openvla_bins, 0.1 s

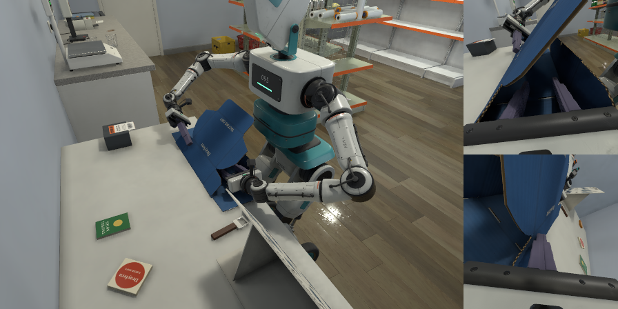R -192 -55 1272, 43 80 -43, -44 -23 -87, 0. L -16 58 1169, -44 -26 86, 89 -28 37, 54. Base. Camera 1522, -1 -81 -58

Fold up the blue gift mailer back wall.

129 128 128 128 126 129 0 128 128 128 128 128 128 108 128 128 128
